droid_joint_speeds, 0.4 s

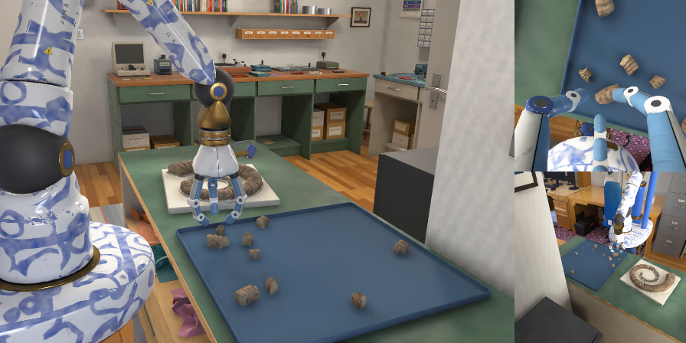R joints -63 18 -50 133 25 37 95, 381 118 64, 1 0 -100, -20 -98 -1, 38, tips 0 -27 147, 24 13 147, -24 14 147. Torso joints 530. Base. Camera 107 -688 441, 39 86 -32, 91 -40 2

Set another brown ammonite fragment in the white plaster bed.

[0.21, 0.06, 0.09, 0.08, 0.14, -0.11, -0.23, 0.73, 0.000, 0.000, 0.000, 0.000, 0.000, 0.000, 0.000, 0.000, 0.000, 0.000, 0.000, 0.000, 0.000]
